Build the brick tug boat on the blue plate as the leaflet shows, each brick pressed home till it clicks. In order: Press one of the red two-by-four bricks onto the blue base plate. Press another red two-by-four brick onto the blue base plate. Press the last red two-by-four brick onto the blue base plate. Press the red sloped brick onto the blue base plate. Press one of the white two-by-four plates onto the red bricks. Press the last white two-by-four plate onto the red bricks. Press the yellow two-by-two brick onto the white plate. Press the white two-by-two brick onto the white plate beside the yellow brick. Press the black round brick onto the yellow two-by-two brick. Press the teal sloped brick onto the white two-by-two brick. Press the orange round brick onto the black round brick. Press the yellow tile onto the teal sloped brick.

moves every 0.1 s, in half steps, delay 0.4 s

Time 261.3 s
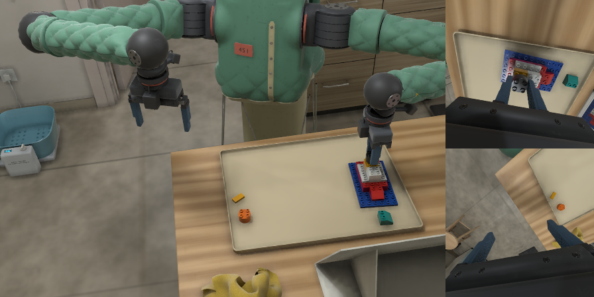C543 R448709487499600501597502476110e358685571 L578754497500600500502500400031e688719557

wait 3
L501500504
L503500503
L505502503
L503502503
L503506503
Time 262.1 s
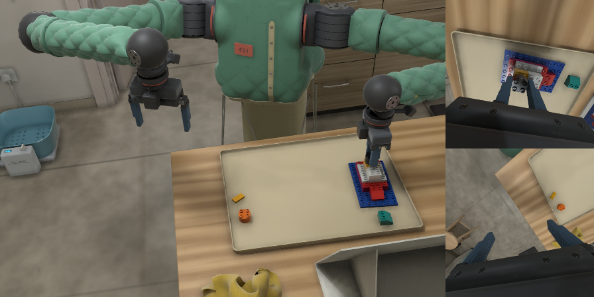C543 R448709487499600501597502476110e358685571 L578756497500600500502500400030e688719557

L501512502
L501516502e496498493
L501516502
L501518502
L501516502
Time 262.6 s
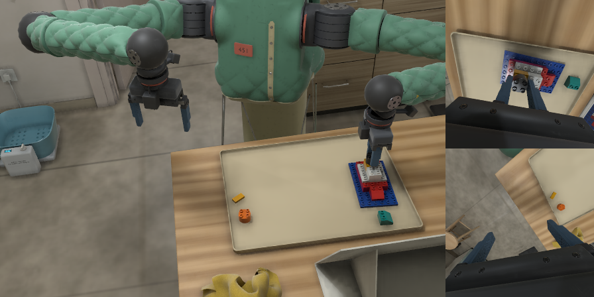C543 R448709487499600501597501476110e358685571 L579756497499600499502499400030e689719558

L501510502
L501502502
hold
hold
L501500502
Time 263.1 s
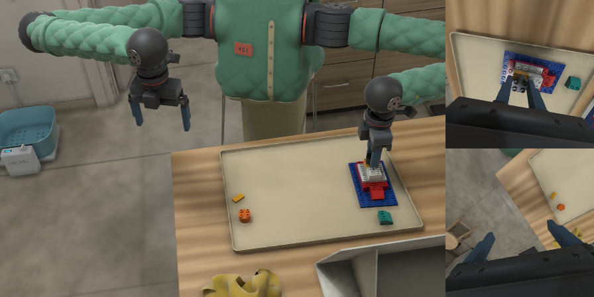C543 R448709487499600501597501476110e359685571 L579757497500600500502500400030e688719558

hold
L499496502500500500500
hold
hold
hold
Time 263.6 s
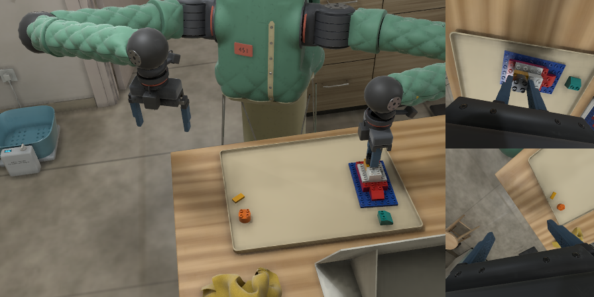C543 R448709487499600501597502476110e358685571 L579757497500600500502500400030e688719558

L499496502500500500515
L499496502500500500511
hold
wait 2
L499492502
L499482502
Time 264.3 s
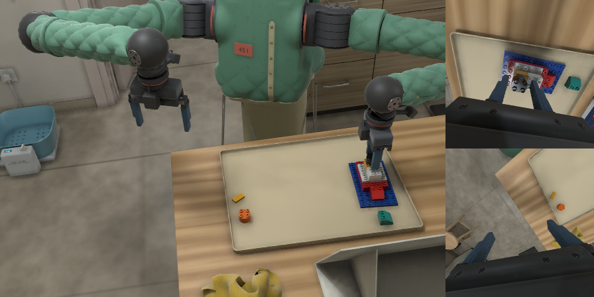C543 R448709487499600501597502476110e358685571 L579757497500600500502500400043e688719558

L499464502499500498500
L501450502
L499458490
L500476471
L500492442
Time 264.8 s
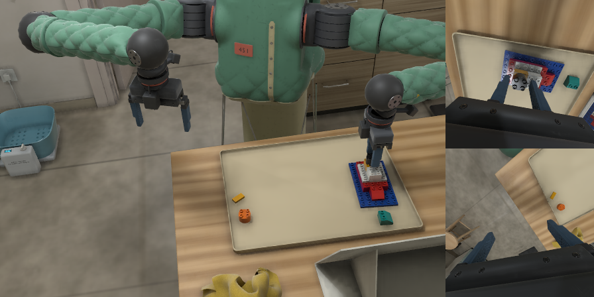C543 R448709487499600501597502476110e358685571 L579754497500600500502500400041e688719558

L499496415500502500500e471490456
L500496396e459486445
L499496388e456488442
L500512398e460498447
L500530419498502501500e467506457
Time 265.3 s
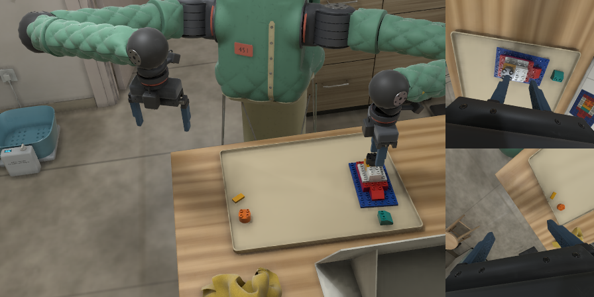C543 R448709487499600501597502476110e358685571 L579747484500600500502500400041e684715551

L502550448e477510471
L501566473
L500558494
L500536500
L499512502
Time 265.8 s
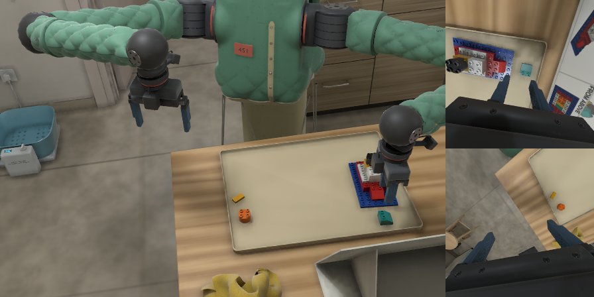C543 R448709487499600501597502476110e358685571 L580752461500600501500501400041e677714542

L499502502
hold
hold
hold
L501500502499498498500
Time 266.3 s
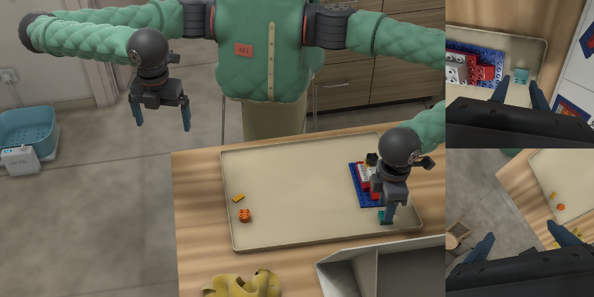C543 R448709487499600501597502476110e358685571 L580763459500600500500500400041e676718541

L500506500
L500516500500498500500
L500524500500496500500
L501520502
L501512502
hold
L499498502
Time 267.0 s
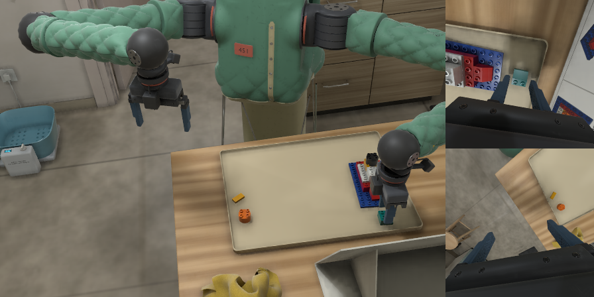C543 R448709487499600501597502476110e358685571 L580766458500600500502500400041e676718541

L499496502500500500497
L499496502500500500508
hold
L499496502500500500508
hold
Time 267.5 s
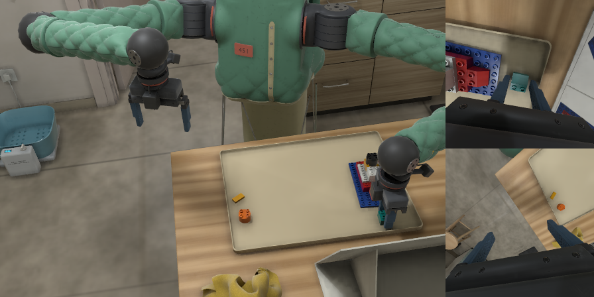C543 R448709487499600501597502476110e358685571 L580769458500600500503500400041e676720541

hold
L499496502498500501497
hold
L499496502500500500497
hold
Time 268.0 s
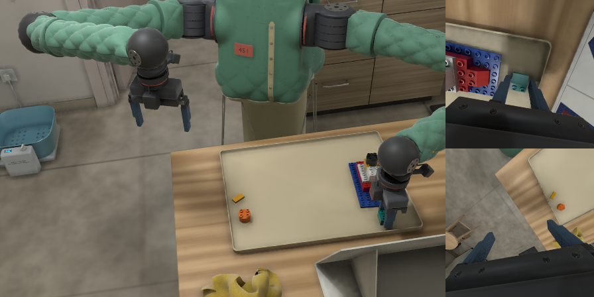C543 R448709487499600501597502476110e358685571 L580769458500600500503500400037e676720541

L499498502500500500497
hold
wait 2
L499488502
L499474504500504500500
L497446511500514500500
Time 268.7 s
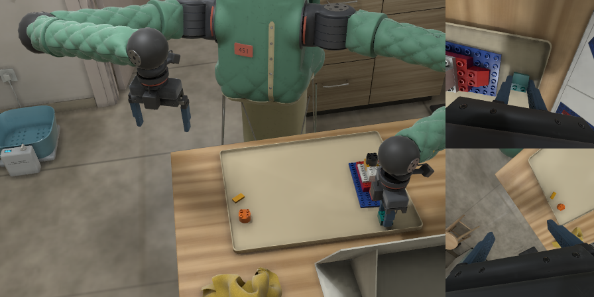C543 R448709487499600501597502476110e358685571 L580769458500600500503500400031e677720541

L498424521500528500500e495478497
L498416536499548498500
L497420547499566498500
L496444553500574500500
L495466557500580500500e510500512
L497486557502582499500e513500515
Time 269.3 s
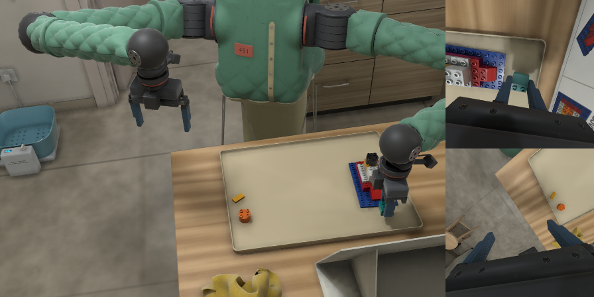C543 R448709487499600502597502476110e358685571 L580759460500600500492500400031e677717542

L495494557502584499500e510504512
L495496557500582500500e510506514
L495496557500580500500
L497496549500568500500
L496498538500554500500
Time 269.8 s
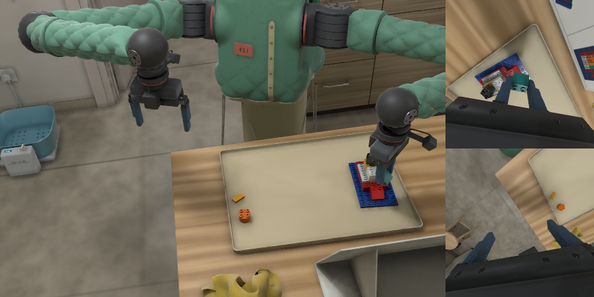C543 R448709487499600501597502476110e358685571 L580747474500600499429500429031e681715547

L496498524500534500500
L497500513502518499500
L500504506
L499508502
L499506502
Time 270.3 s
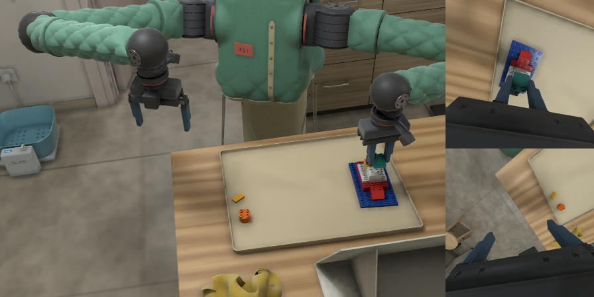C543 R448709487499600501597502476110e358685571 L580747488500600499401500490031e685717552

L499502502
hold
hold
hold
L499502502500500500490
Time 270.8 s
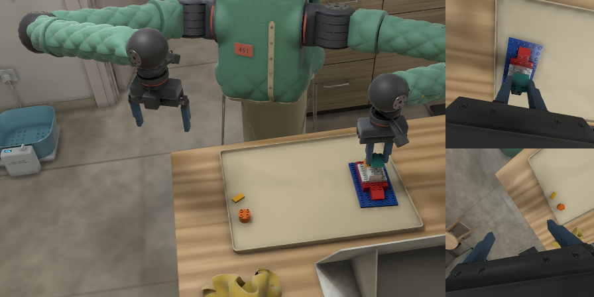C543 R448709487499600501597502476110e358685571 L580749489500600500400500498031e685718553

L499508502500500500490
L499518502498500501490
L497528505
L499524504500500500500
L499512502
L498502501
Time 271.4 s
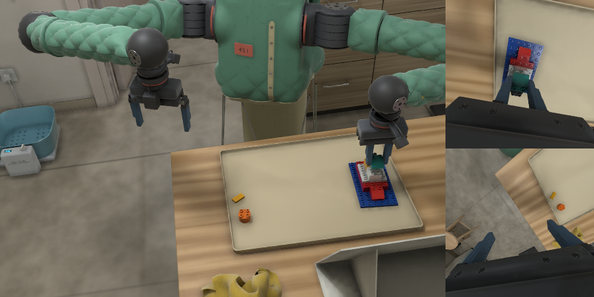C543 R448709487499600501597502476110e358685571 L580750489500600500400500498031e685718553

L498500501
hold
hold
hold
L499500502
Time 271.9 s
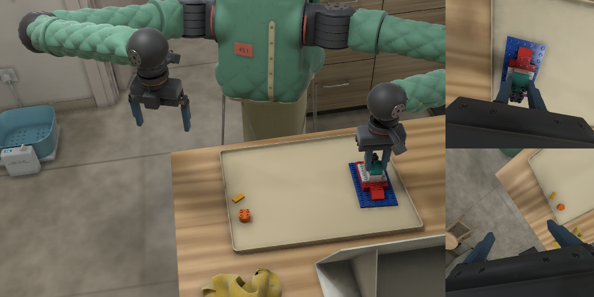C543 R448709487499600501597502476110e358685571 L580755489500600500400500498030e686720553

L497500505
L498500507
L498502507
L497506505
L499508502
L499514502
L499516502
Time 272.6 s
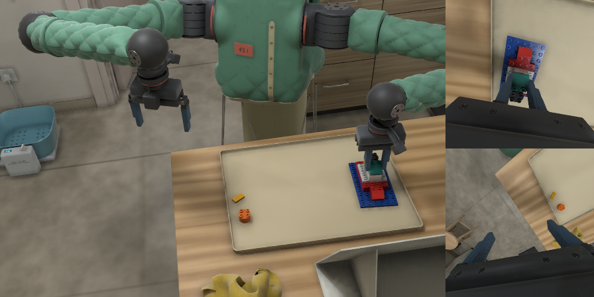C543 R448709487499600502597502476110e358685571 L580756490500600500400500498030e686720554

L499516502
L499514502
L499508502e499496498
L499500502
hold
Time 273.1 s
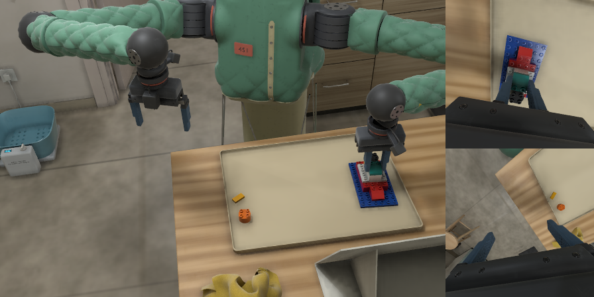C543 R448709487499600501597501476110e358685571 L580756490500600500400500498030e686720554

L499498502
hold
hold
L499498502498500501514
L499498502498500501511
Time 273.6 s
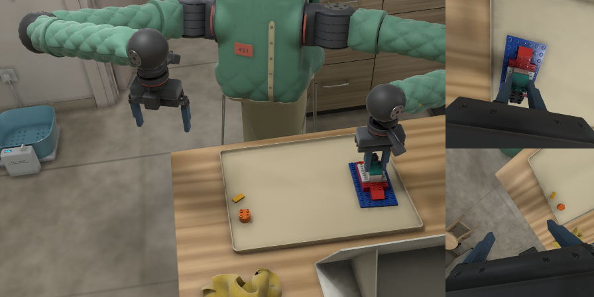C543 R448709487499600502597502476110e358685571 L580756490500600500400500498030e686719554

hold
hold
L499490504500500500500
L499478502
L497462503
L496448501
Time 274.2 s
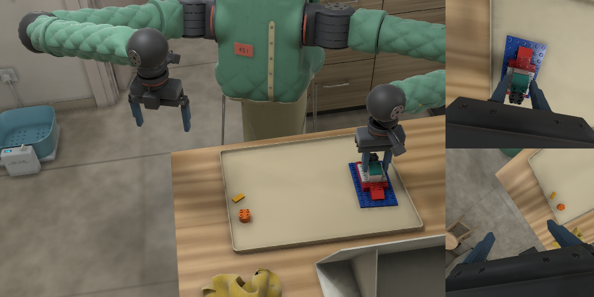C543 R448709487499600501597502476110e358685571 L580757489500600500400500498041e686719554

L485452498
L462472492
L433492484500502500500
L404498475e433478417
L384496471500502500500e414474404
